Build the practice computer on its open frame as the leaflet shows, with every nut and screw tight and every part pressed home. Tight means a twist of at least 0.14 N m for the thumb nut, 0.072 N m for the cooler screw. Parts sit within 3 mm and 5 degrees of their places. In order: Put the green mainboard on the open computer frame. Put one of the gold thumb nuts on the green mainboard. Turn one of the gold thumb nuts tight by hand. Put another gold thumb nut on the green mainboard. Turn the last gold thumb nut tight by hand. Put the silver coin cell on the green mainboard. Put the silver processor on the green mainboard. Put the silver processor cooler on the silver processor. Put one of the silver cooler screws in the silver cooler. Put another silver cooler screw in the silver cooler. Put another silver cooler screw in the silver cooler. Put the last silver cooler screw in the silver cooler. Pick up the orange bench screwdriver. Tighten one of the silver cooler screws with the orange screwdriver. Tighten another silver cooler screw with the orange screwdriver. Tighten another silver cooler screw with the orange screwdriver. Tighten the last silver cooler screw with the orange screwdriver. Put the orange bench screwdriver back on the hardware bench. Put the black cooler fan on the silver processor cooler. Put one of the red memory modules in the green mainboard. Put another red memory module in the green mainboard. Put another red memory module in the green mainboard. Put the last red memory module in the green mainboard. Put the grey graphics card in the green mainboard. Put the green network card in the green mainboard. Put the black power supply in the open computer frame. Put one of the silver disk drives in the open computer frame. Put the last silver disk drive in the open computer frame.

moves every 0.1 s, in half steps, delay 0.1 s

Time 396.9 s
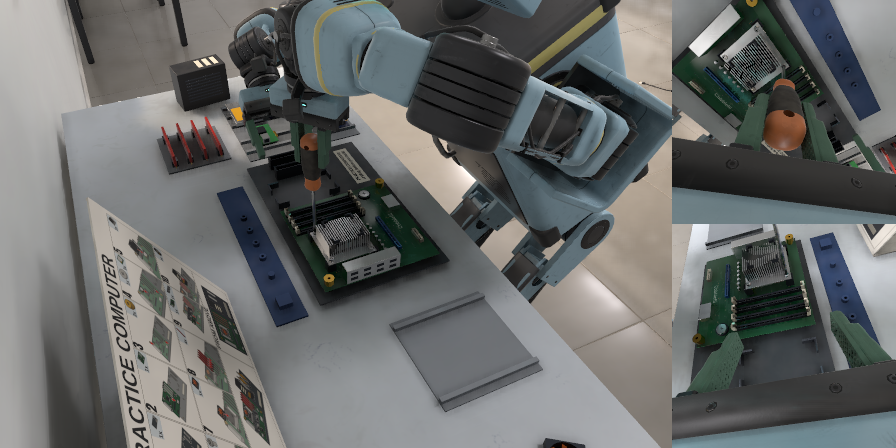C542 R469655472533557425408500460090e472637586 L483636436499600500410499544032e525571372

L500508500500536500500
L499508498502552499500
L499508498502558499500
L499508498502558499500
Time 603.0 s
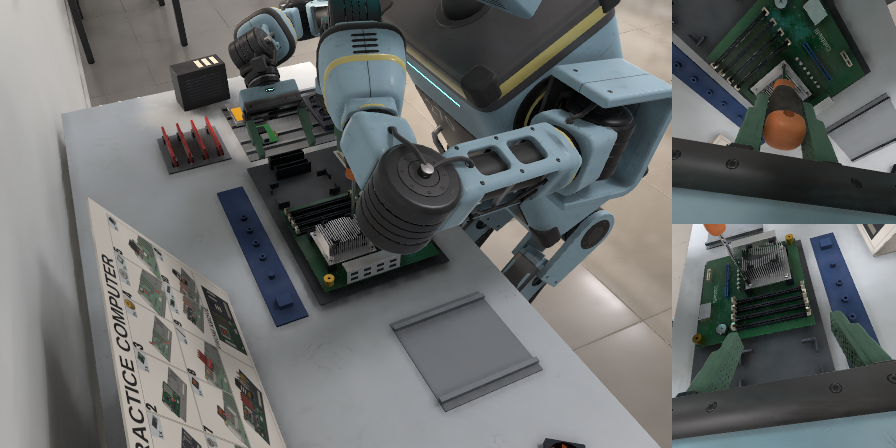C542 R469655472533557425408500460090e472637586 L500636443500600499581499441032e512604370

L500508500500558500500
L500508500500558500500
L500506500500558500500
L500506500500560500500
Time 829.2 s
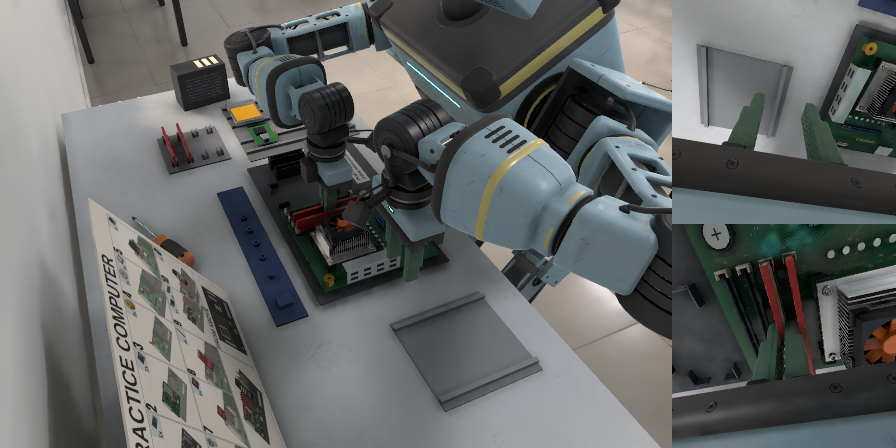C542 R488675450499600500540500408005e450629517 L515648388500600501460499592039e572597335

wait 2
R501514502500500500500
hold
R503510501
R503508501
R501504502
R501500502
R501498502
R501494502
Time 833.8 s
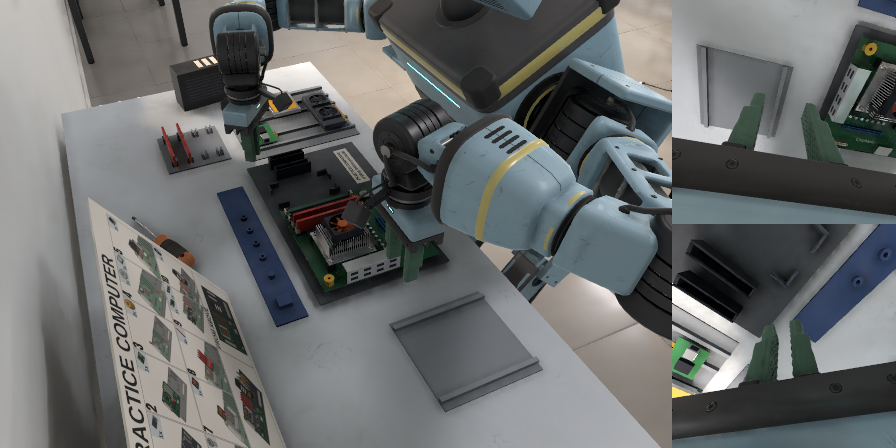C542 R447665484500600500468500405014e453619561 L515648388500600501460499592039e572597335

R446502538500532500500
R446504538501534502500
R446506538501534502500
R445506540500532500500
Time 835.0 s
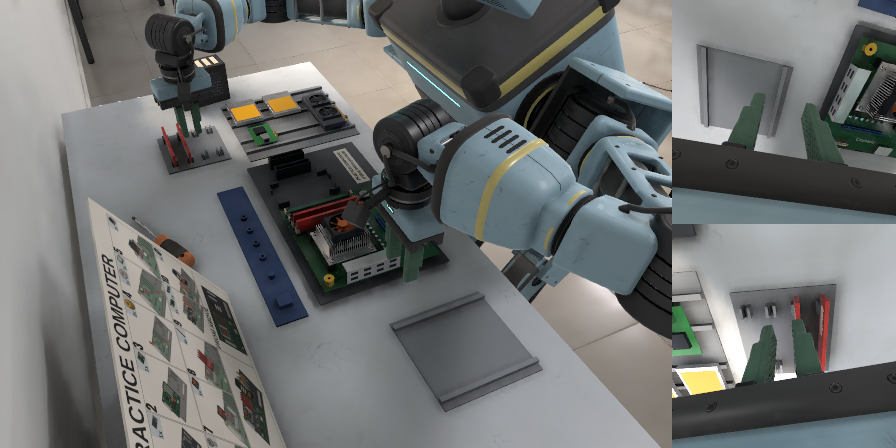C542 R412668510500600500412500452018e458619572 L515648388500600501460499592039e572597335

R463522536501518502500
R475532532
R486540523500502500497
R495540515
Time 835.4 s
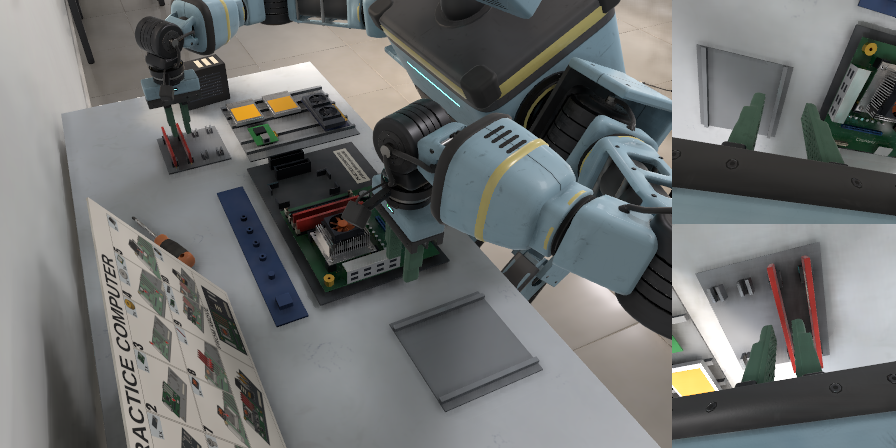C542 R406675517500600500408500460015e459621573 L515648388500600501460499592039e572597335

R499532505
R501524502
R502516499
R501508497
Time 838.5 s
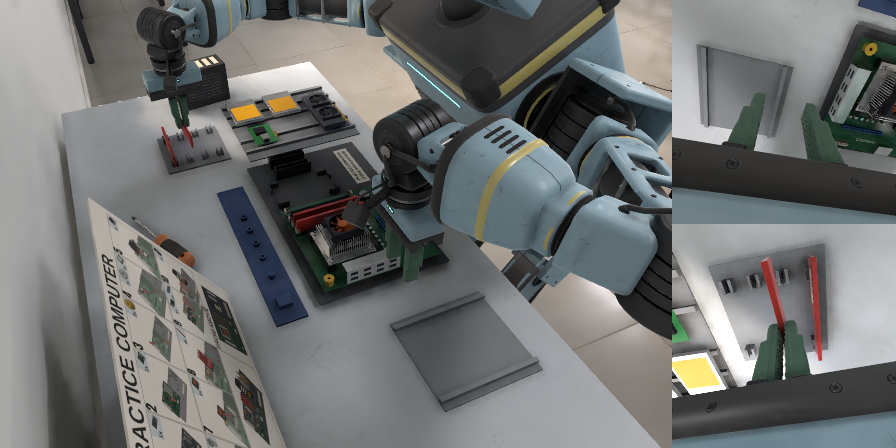C542 R409667516499600500412499452005e459618574 L515648388500600501460499592039e572597335

R536500478500478500500
R538500477499478498500
R535500477499478498500
R534500475500478500500
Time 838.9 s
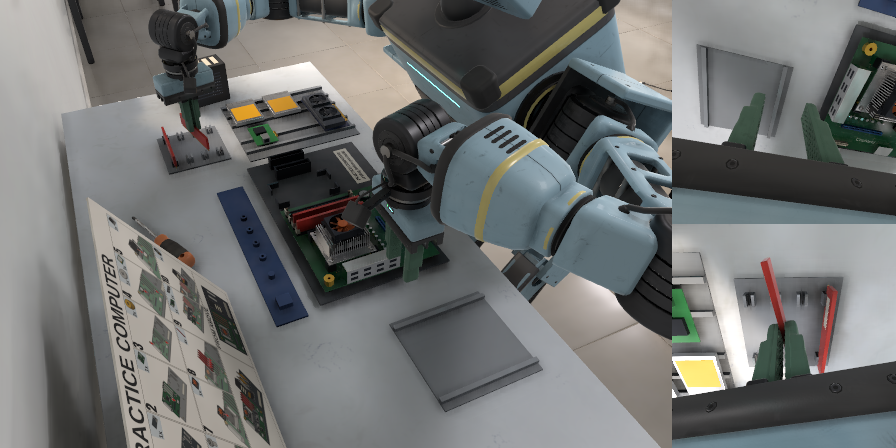C542 R417667511500600499421499438005e460618575 L515648388500600501460499592039e572597335

R535500477500478500500
R534502479502478499500
R534502479502478499500
R535502477500478500500
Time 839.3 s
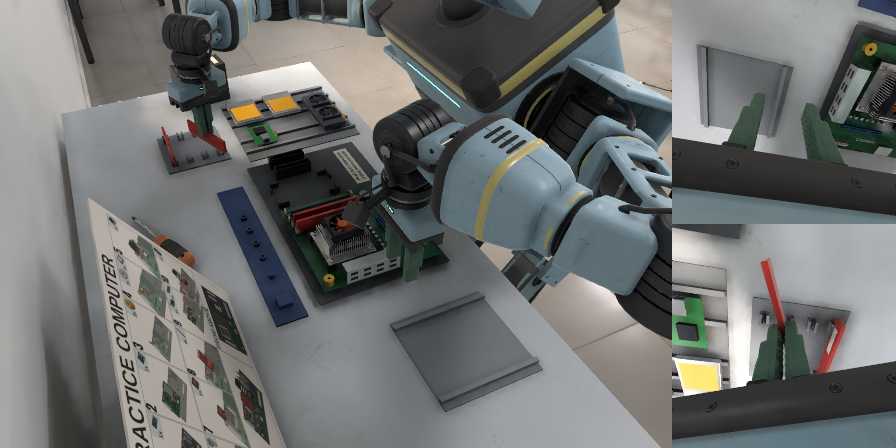C542 R424667506500600500433500426005e459619574 L515648388500600501460499592039e572597335

R535502477499478498500
R533500478499478498500
R533500478500478500500
R533500478500478500500e495494491
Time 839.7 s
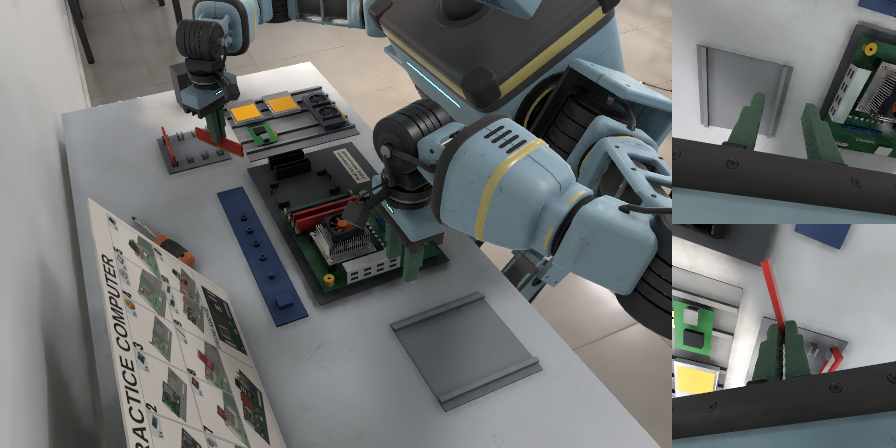C542 R432667500500600500446500416005e458620572 L515648388500600501460499592039e572597335

R534500479500478500500
R534500479500478500500
R535500477500478500500
R535500477499478498500
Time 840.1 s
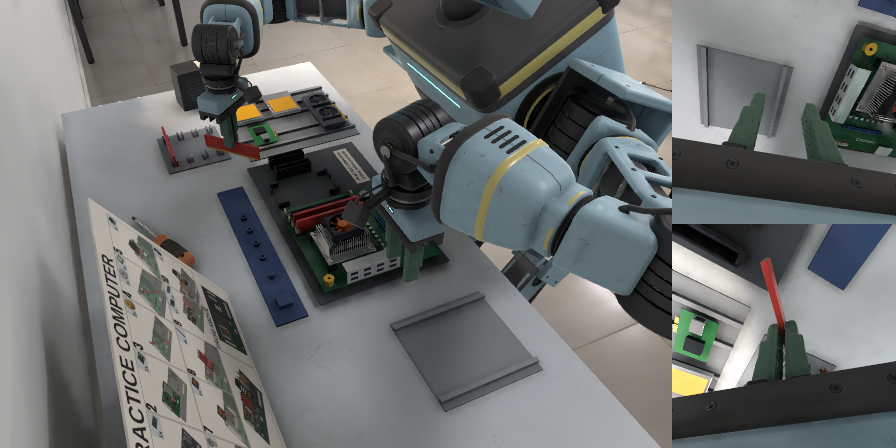C542 R439667496500600500461500408005e457619570 L515648388500600501460499592039e572597335

R533500478499478498500
R533500478500478500500
R535500477500478500500
R533500478500478500500
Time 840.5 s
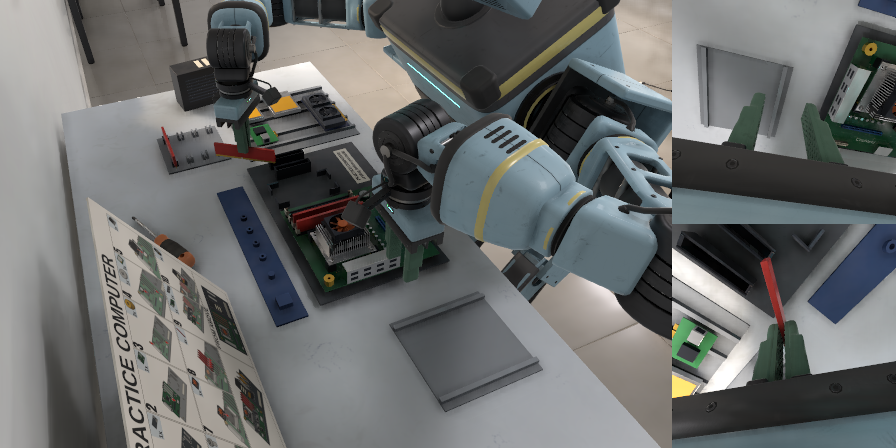C542 R447667490500600500478500403005e455620566 L515648388500600501460499592039e572597335

R533500478500478500500
R535500477500478500500
R535500477500478500500
R535500477500480500500
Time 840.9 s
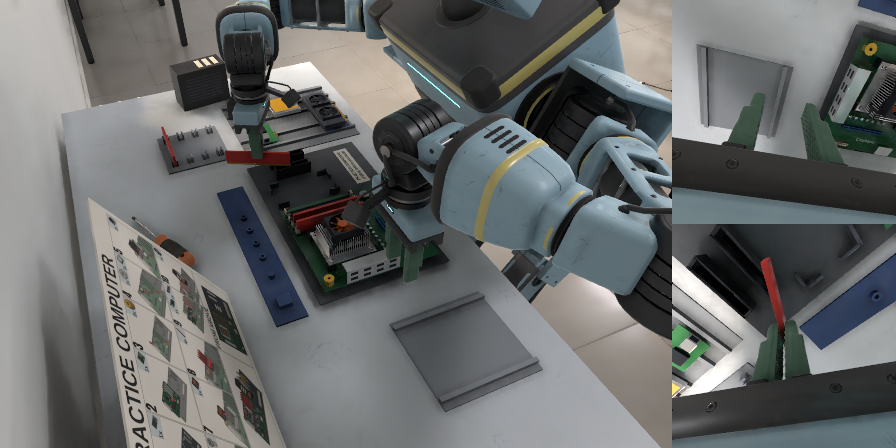C542 R454667485500600500495500400005e453620561 L515648388500600501460499592039e572597335

R535498477499478498500
R533498478499478498500
R533500478500478500500e491494473
R533502478500478500500
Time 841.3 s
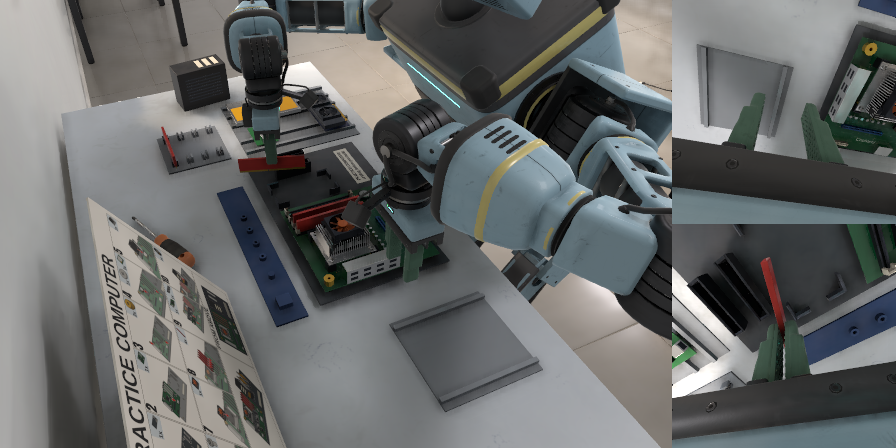C542 R462667480500600499511499401005e451620555 L515648388500600501460499592039e572597335

R533500478500478500500
R535500477500478500500
R535502477500478500500
R534502475500480500500
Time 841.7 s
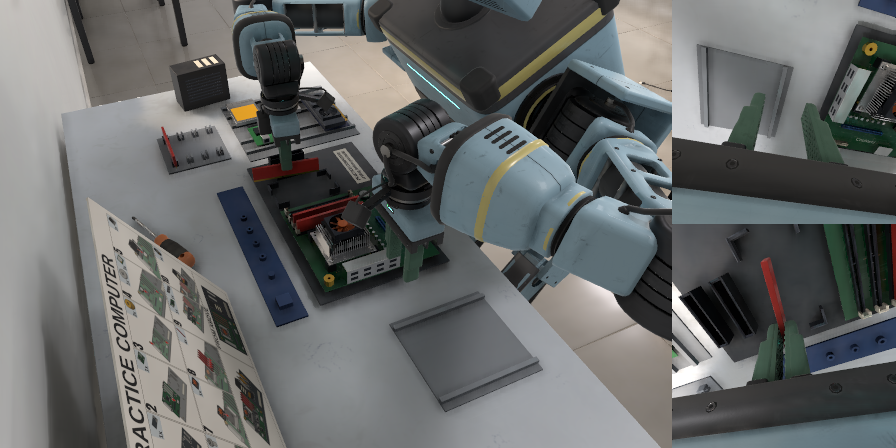C542 R469667475500600500528500404005e449620548 L515648388500600501460499592039e572598335

R535500472500482500500
R534500468500486500500
R533502462500492500500
R532504457
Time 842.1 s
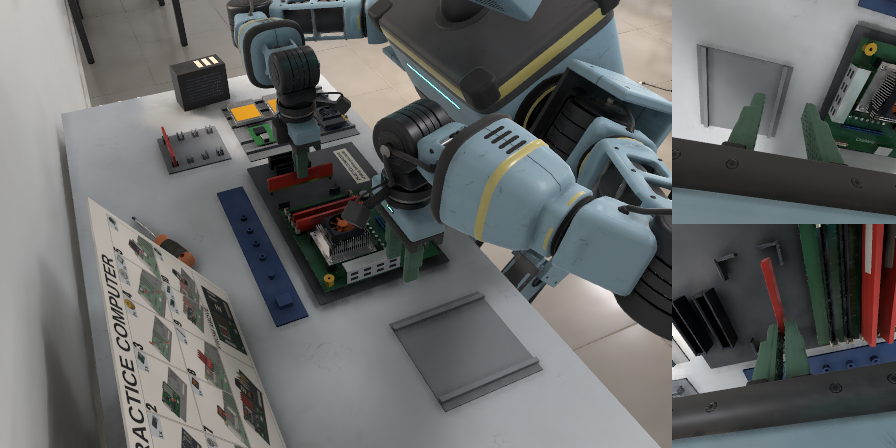C542 R477668468500600500539500408005e448621538 L515648388500600501460499592039e572598335

R530504456
R526504461
R523504465
R519504470
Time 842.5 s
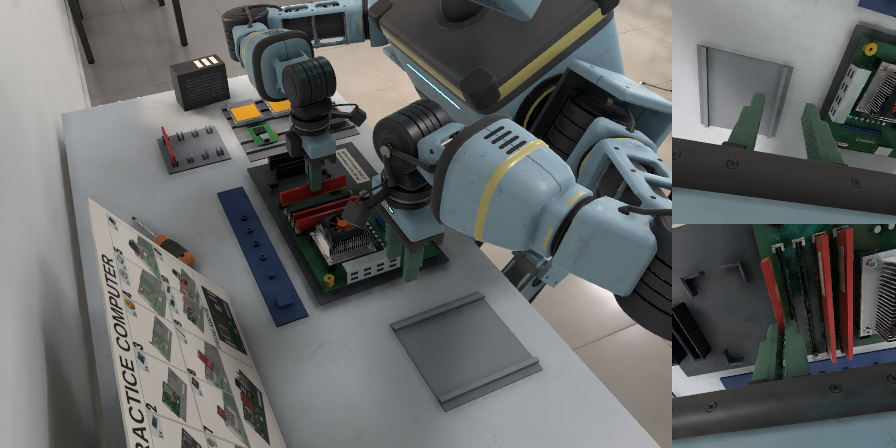C542 R483669459500600500540500408005e448622526 L515648388500600501460499592039e572598335

R514506480
R507512489
R502512496
R501512497
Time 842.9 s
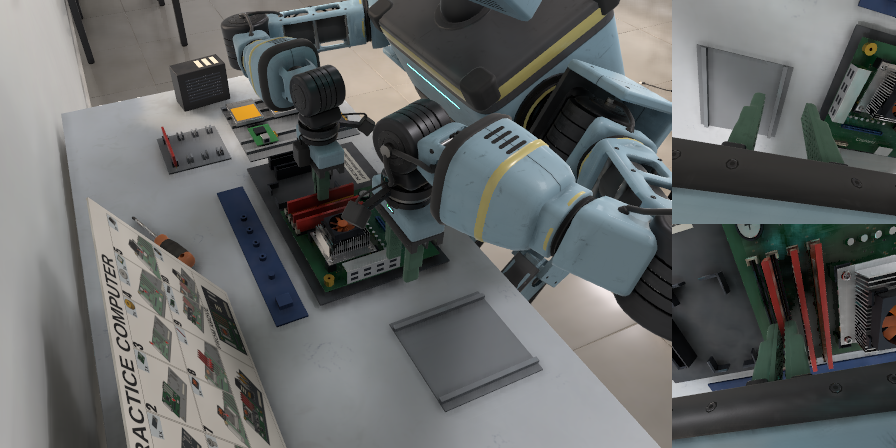C542 R485670455500600500539500408005e449623522 L515648388500600501460499592039e572598335

R501508497
hold
hold
hold
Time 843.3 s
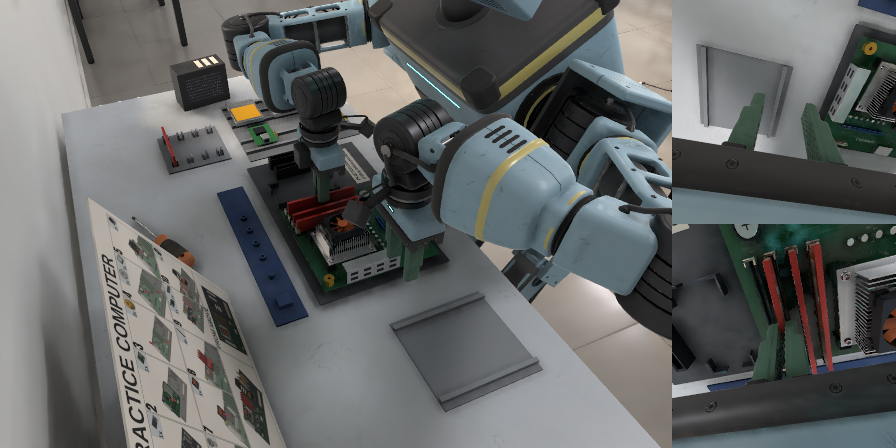C542 R485670455499600500539501408005e449623522 L515648388500600501460499592039e572598335

R499506498
R499504498
R499500498
R499498498
R499494498
R499492498
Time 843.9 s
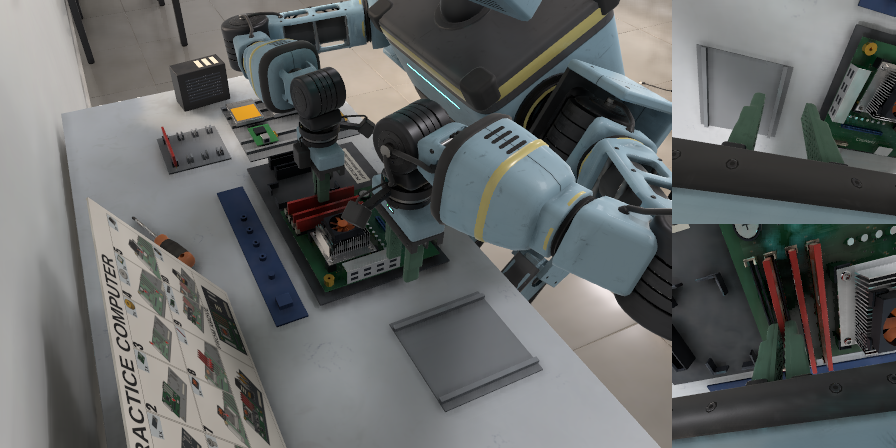C542 R485670455500600500539500408005e449623522 L515648388500600501460499592039e572598335

R501492497
R501494497
R501494497
hold
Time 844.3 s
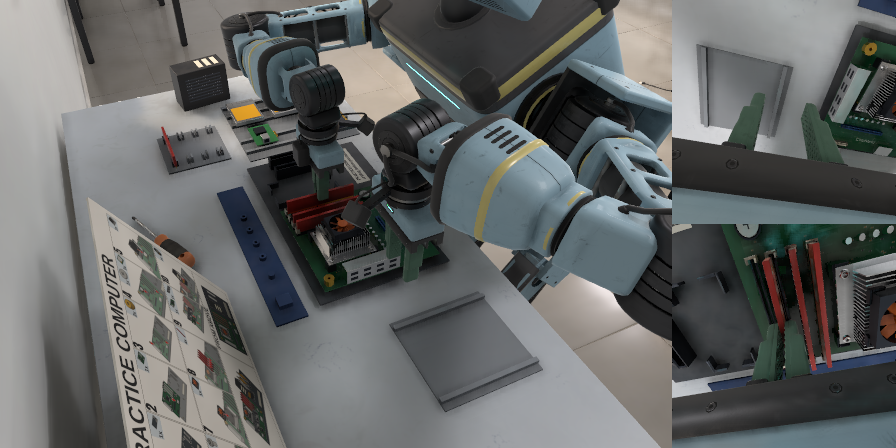C542 R485669455500600500539500408005e449622522 L515648388500600501460499592039e572598335

hold
hold
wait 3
R503500501
hold
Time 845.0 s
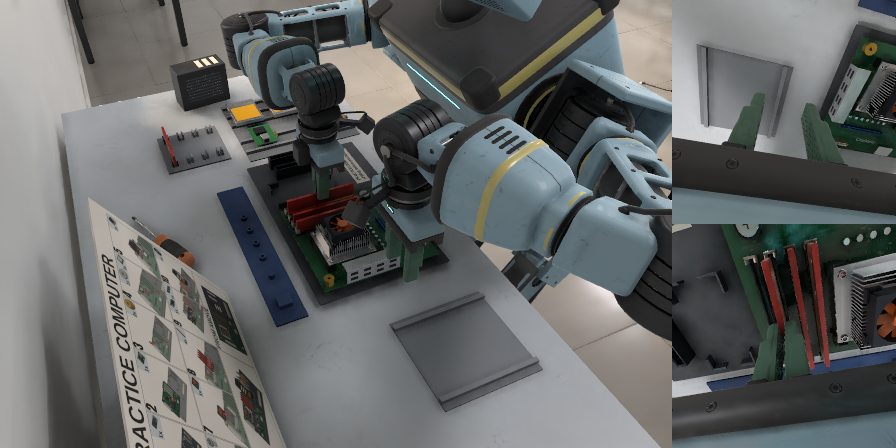C542 R485669455500600500540500408005e449622522 L515648388500600501460499592039e572598335

R503500498
hold
R503500501
hold
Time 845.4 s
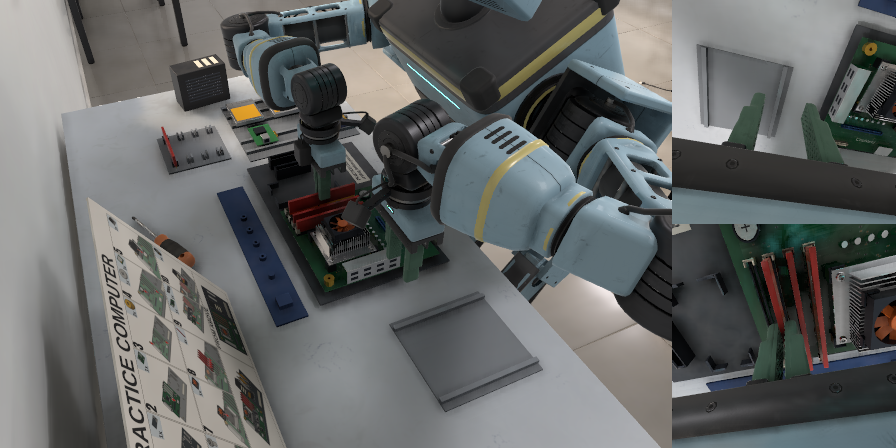C542 R486669455500600500540500408005e449622522 L515648388500600501460499592039e572598335

hold
hold
R499500498
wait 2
R499502498
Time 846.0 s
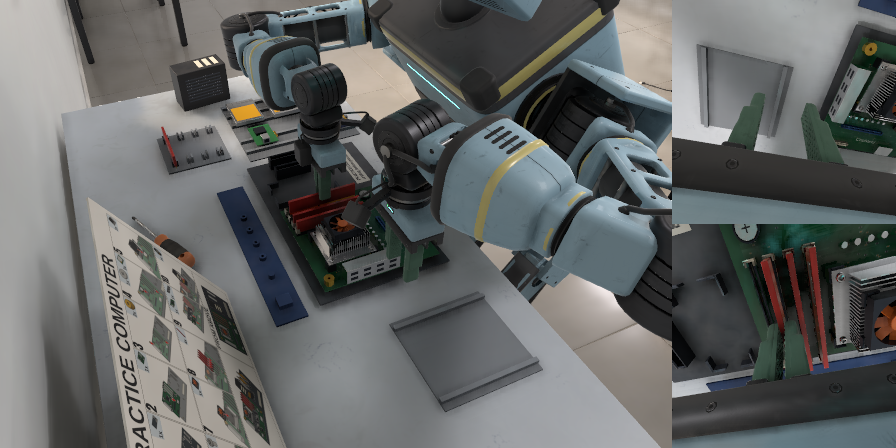C542 R486669455500600500540500408005e449622522 L515648388500600501460499592039e572598335

hold
R500502500
R500502500
R500504500
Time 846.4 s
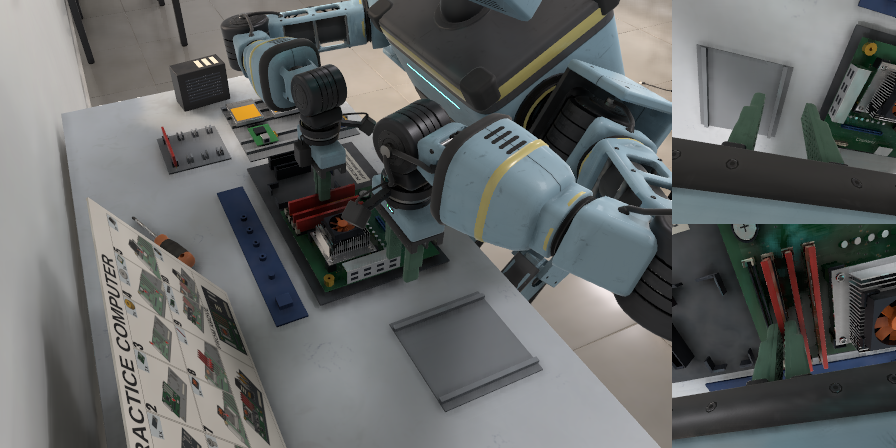C542 R486669454500600500540500408005e449623522 L515648388500600501460499592039e572598335

hold
R500502500
R500502500
hold
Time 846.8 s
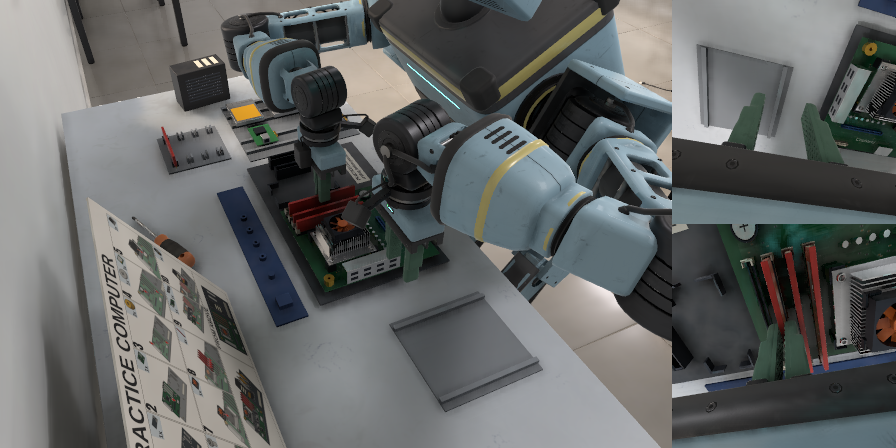C542 R486670454500600500540500408005e449623522 L515648388500600501460499592039e572598335

R498504501e499494503
hold
R500504500
hold
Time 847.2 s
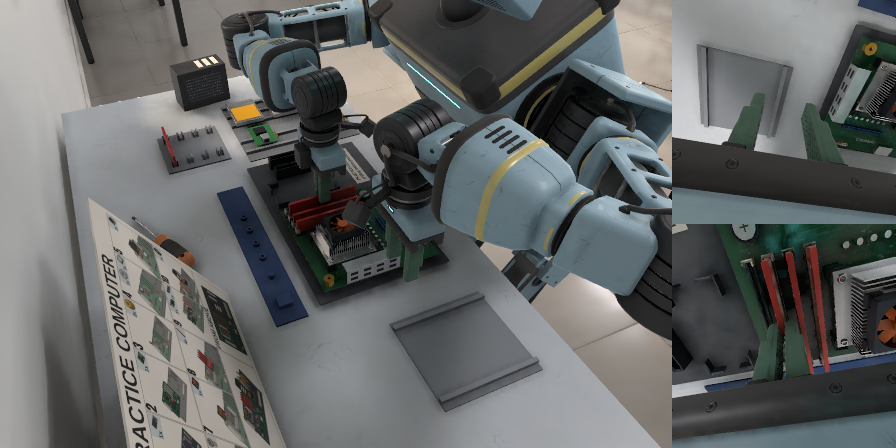C542 R486670455500600500540500408005e449622522 L515648388500600501460499592039e572598335

R498506501
hold
R497506499
R497508499
hold
R499510498
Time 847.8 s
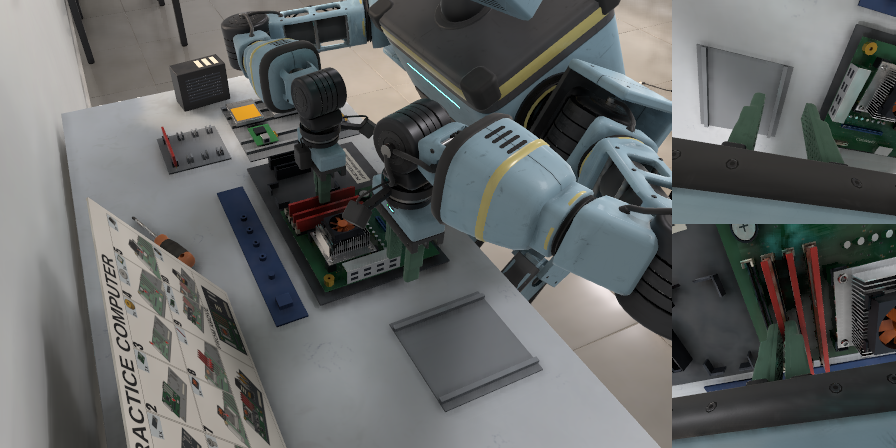C542 R486671455500600500540500408005e449623522 L515648388500600501460499592039e572598335

R499508498500500500500
R497508499
hold
R500500500
R499500498
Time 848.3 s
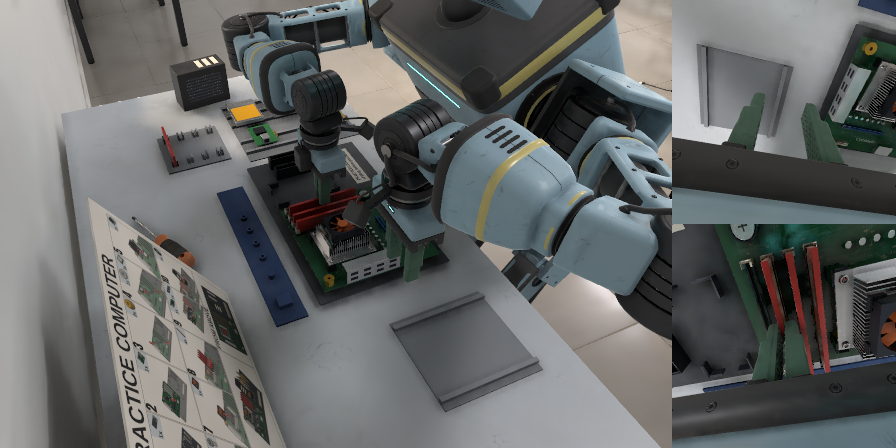C542 R486671455500600500540500408005e449623522 L515648388500600501460499592039e572598335

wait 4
R497500499500500500490
hold
hold
R499502498
R500504500
hold
R498506501
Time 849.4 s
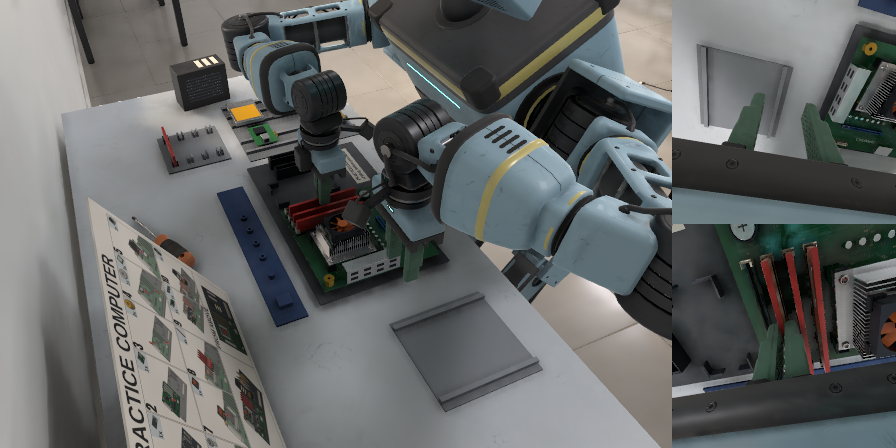C542 R486671455500600500540500408005e449623522 L515648388500600501460499592039e572598335

R498508501
R500510500
hold
R500512500
hold
R500514500
hold
R500516500
hold
R498518501
hold
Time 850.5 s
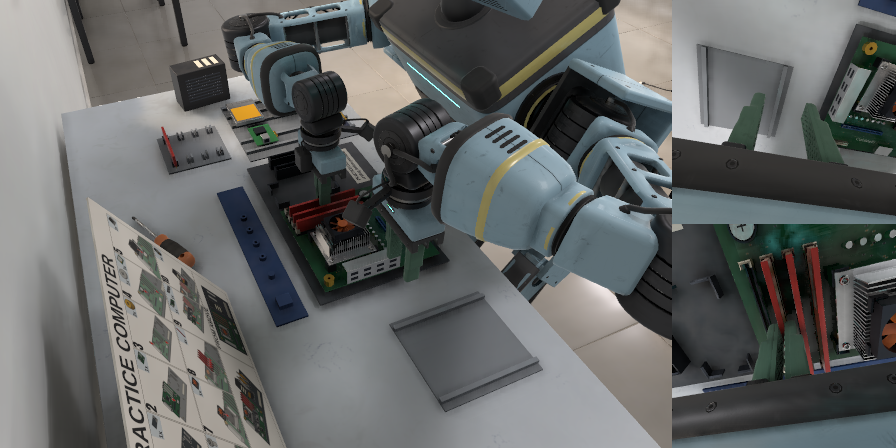C542 R486672454500600500540500408005e449623522 L515648388500600501460499592039e572598335

R500518500
R500516500
hold
hold
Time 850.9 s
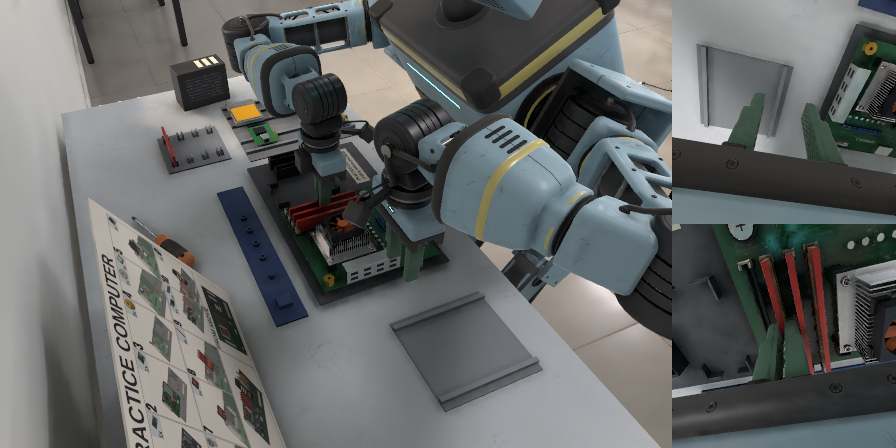C542 R486673455500600500540500408005e449624522 L515648388500600501460499592039e572598335

hold
R498512501
R498510501
R498506501
R500504500
R498502501
R498500501
R498498501
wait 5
R499500503502500499514
R499502503502500499505
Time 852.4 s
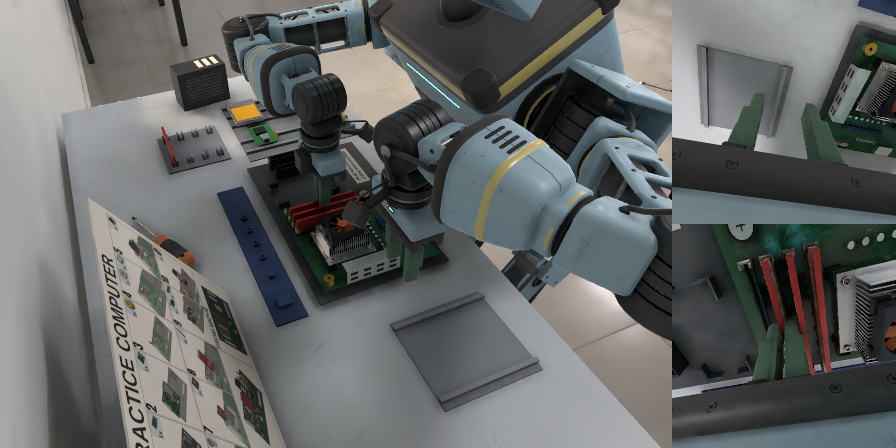C542 R486673455500600500540500408006e449624522 L515648388500600501460499592039e572597335

hold
hold
hold
hold
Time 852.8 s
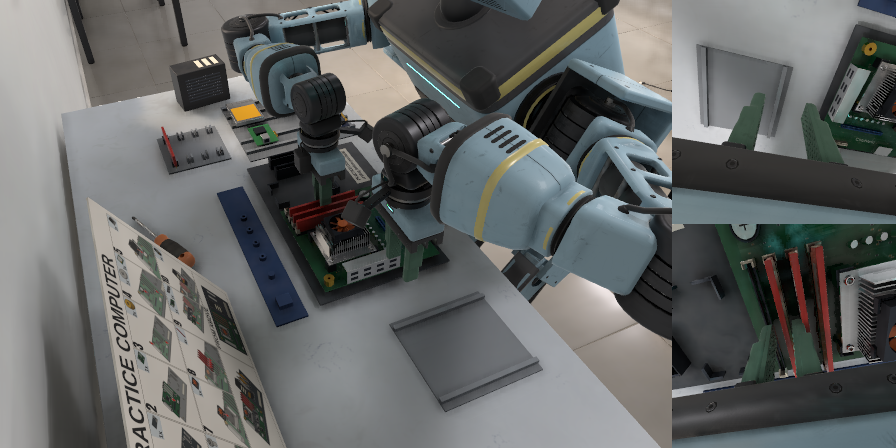C542 R485673455500600500540500408018e449624522 L515648388500600501460499592039e572598335

hold
hold
hold
R501494497
R501486497
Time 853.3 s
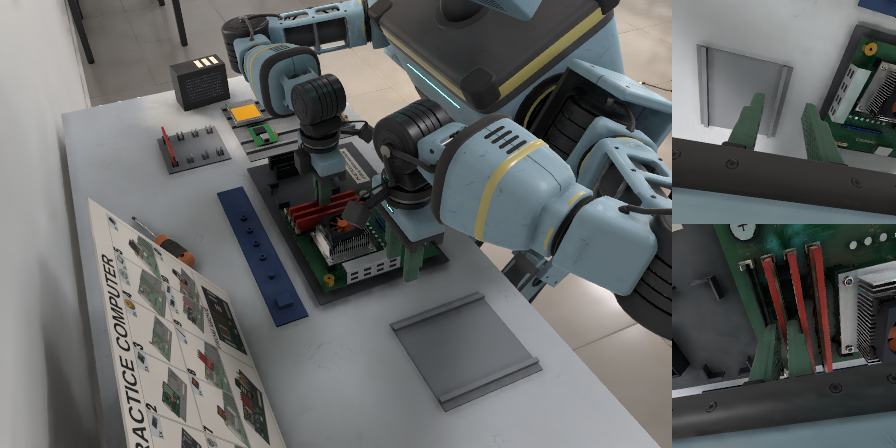C542 R486673455501600500540500408009e449624522 L515648388500600501460499592039e572598335

R499478498
R497472502
R492468510
R485466521500500500503
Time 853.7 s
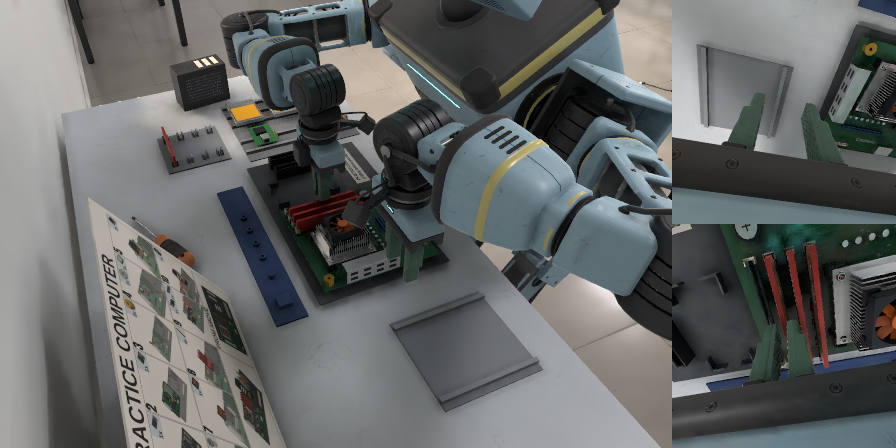C542 R485667455500600500540500408009e449621523 L515648388500600501460499592039e572598335

R474470534
R465474542500504500500
R453484542500514500500
R446496538500524500500
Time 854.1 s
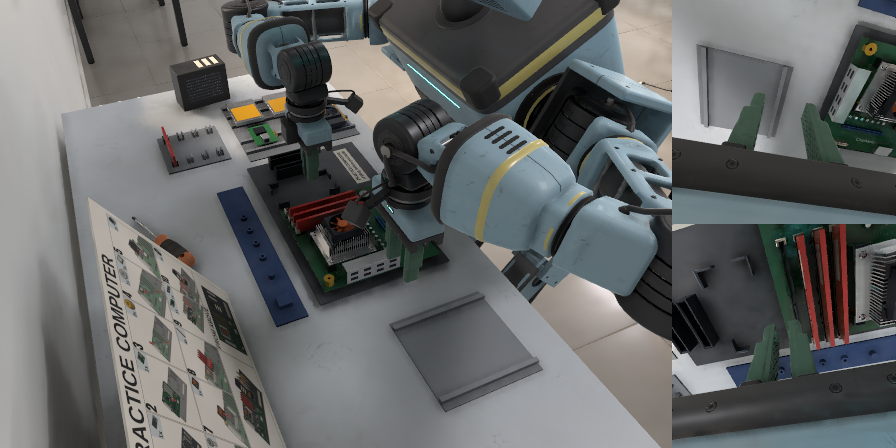C542 R477661464500600500535500406012e448618534 L515648388500600501460499592039e572598335

R441502533500530500500
R441506531500532500505
R441506531500534500500
R442506532500534500497
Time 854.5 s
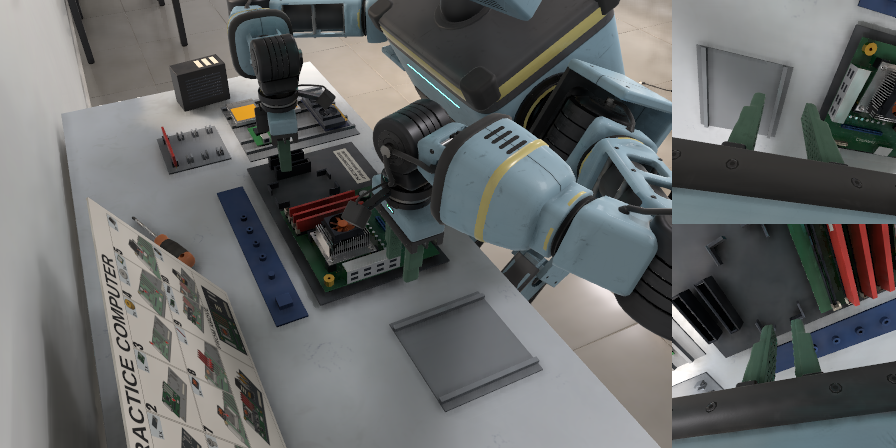C542 R465662471501600500512499401017e449619546 L515648388500600501460499592039e572598335

R442506535501532502500e509494546
R442506535501532502500
R441504533500534500500
R442506532500532500500
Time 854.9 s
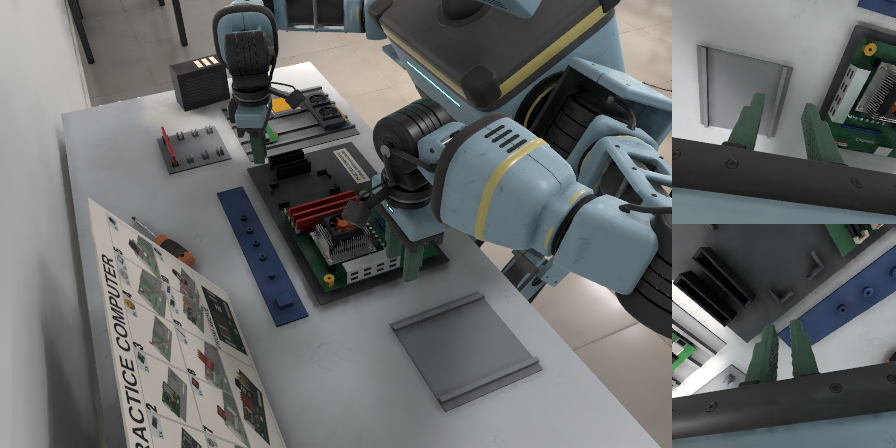C542 R452663479500600500487500401014e451618555 L515648388500600501460499592039e572597335

R441504531500532500500
R441504531500532500500
R442504532501532502505
R443506534501534502500
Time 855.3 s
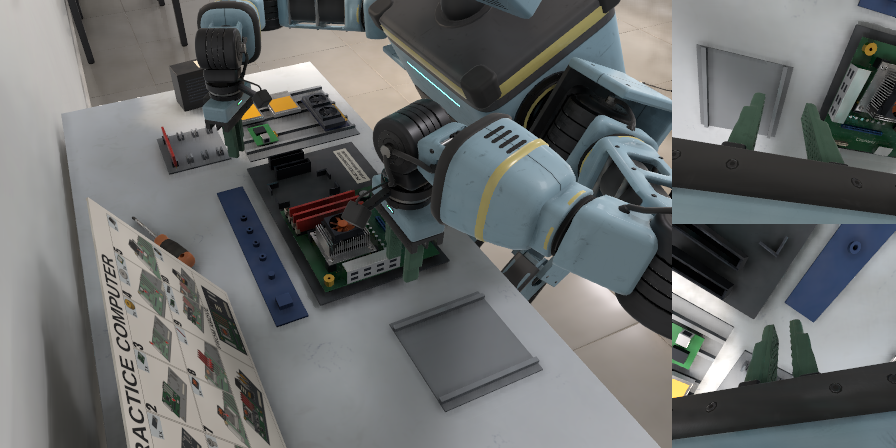C542 R439664486500600500463500407018e453619561 L515648388500600501460499592039e572597335

R443506534500534500500
R442506532500532500500
R442506532501532502500
R442506532501532502500
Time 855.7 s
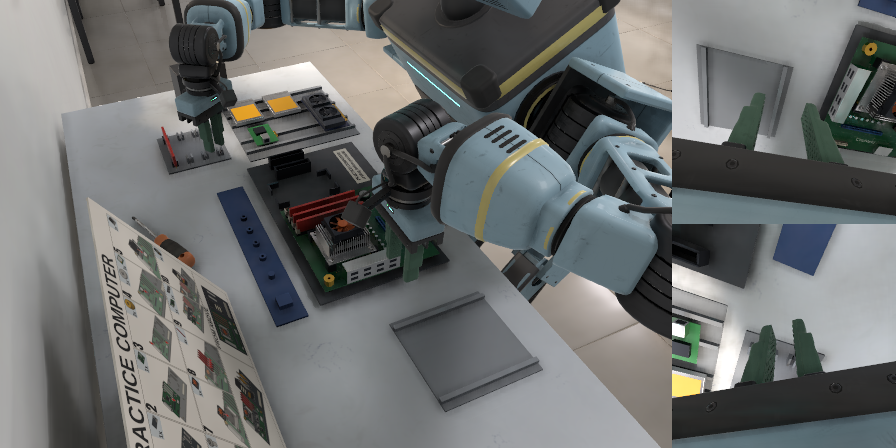C542 R427666494500600500441500420019e455619565 L515648388500600501460499592039e572597335

R441506533500532500500
R441506533500532500503
R441506533499532503500
R441506533499534503497
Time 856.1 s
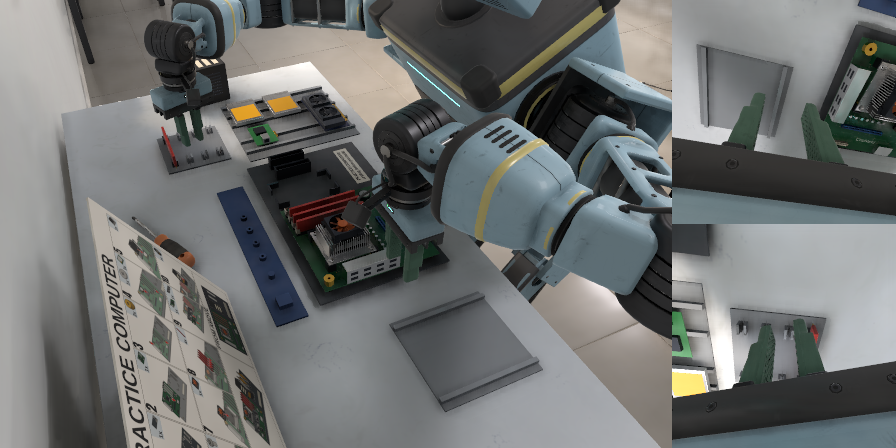C542 R414667501500600500423500437022e455620566 L515648388500600501460499592039e572597335

R442504535500534500500e498492497
R443506534500532500500
R451512532501524502500
R463524532501516502500
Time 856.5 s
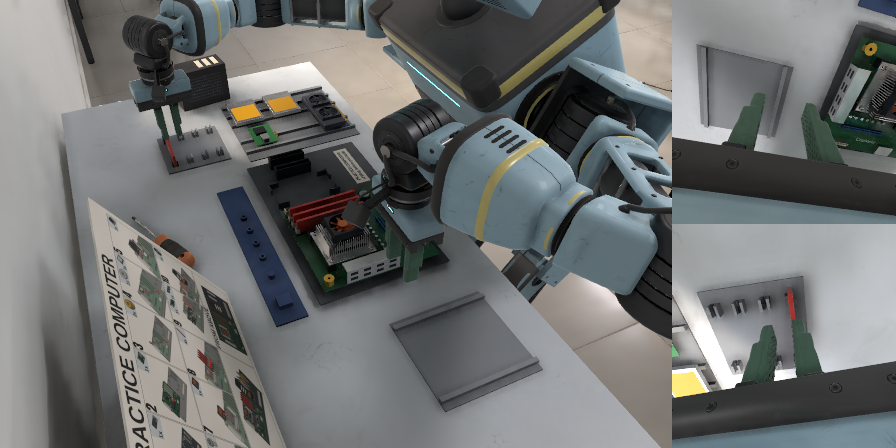C542 R402669509500600500410500456018e455619565 L515648388500600501460499592039e572597335

R474534527501508502500
R486540523500504500497
R494538513
R496532505500500500496
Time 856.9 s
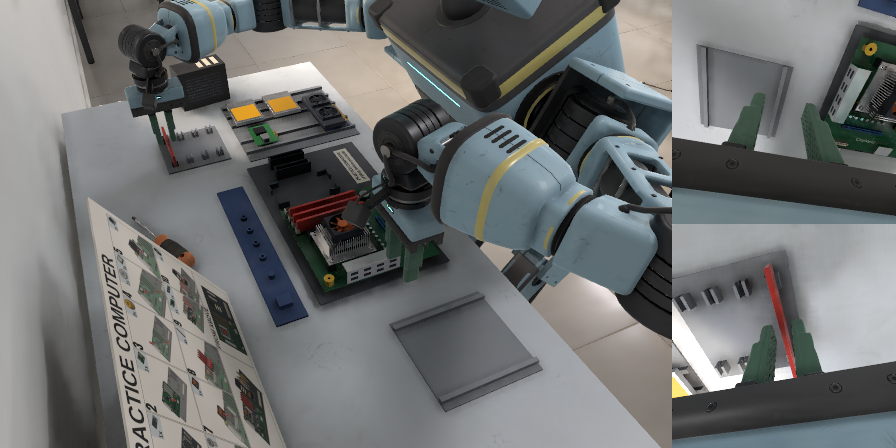C542 R398677514500600500408500460015e455622565 L515648388500600501460499592039e572597335

R498524501
R500516500
R502508499
R502504499
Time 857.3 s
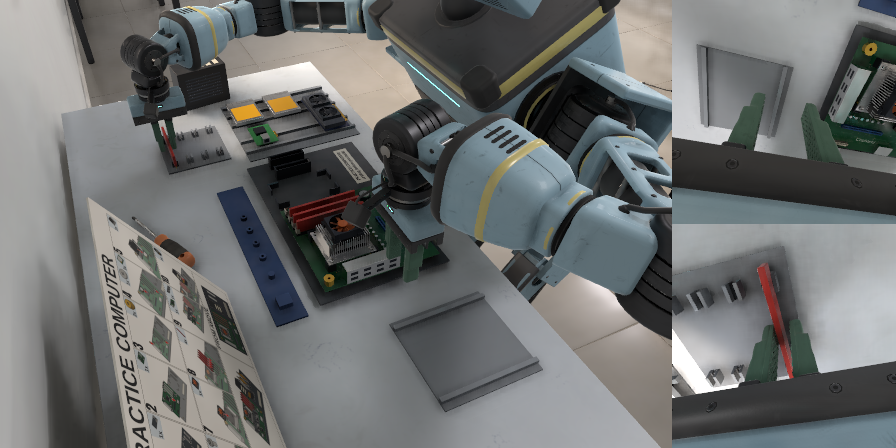C542 R398681514500600500408500460014e455623565 L515648388500600501460499592039e572597335

hold
R500500500
R500500500500500500497
R501500502500500500507
R501500502500500500514
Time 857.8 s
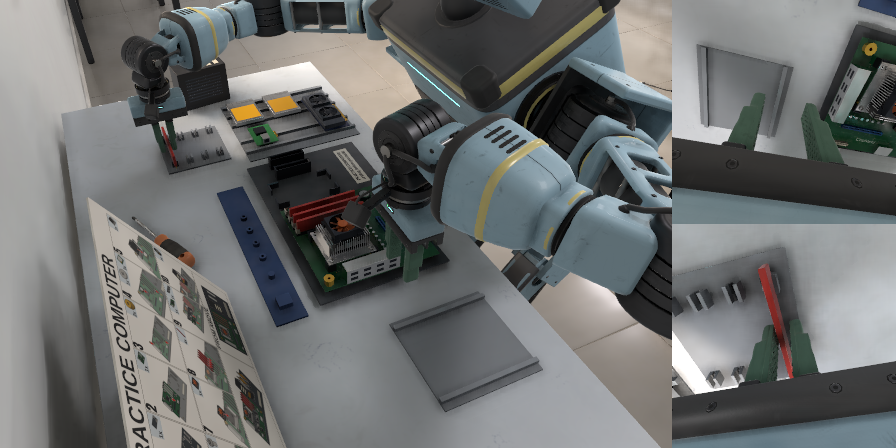C542 R398681514500600500408500460011e455624565 L515648388500600501460499592039e572597335

R499500503
R501500502500500500487
R500500500
hold
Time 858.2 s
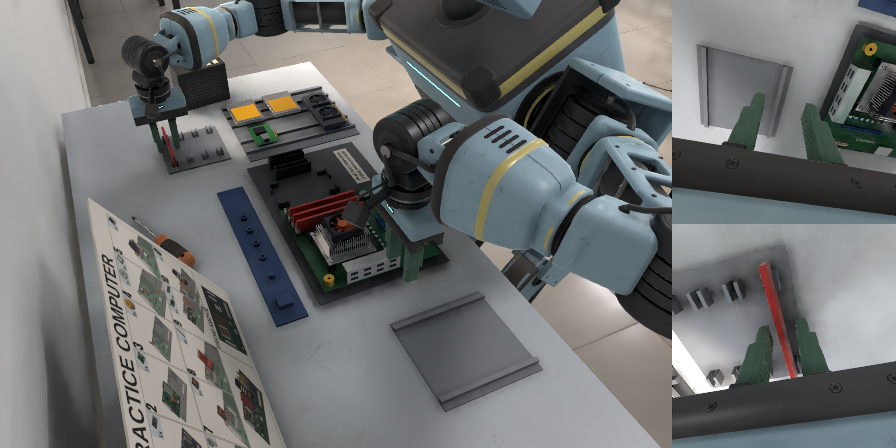C542 R398681514500600500408500460014e455624565 L515648388500600501460499592039e572597335

hold
hold
R500500500500500500496
hold
